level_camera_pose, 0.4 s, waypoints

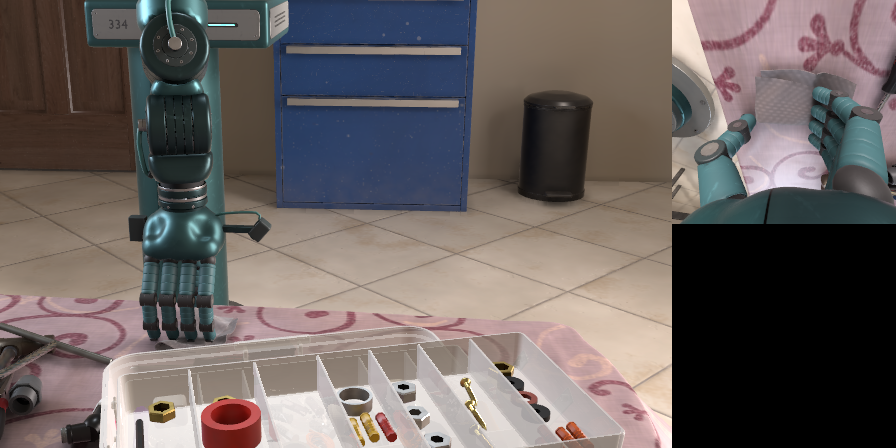R -188 446 994, 0 100 -1, -7 -1 -100, 67, tips 0 -45 144, 35 40 147, 12 41 147, -12 40 147, -35 42 146. Camera 886, 0 31 95, 100 0 0
R453612499500600499493499400067t500500500i500500500m500500500r500500500l500500500

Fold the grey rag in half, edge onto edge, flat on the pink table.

R453609499500600500493500400067i500501500m500499499r500501500
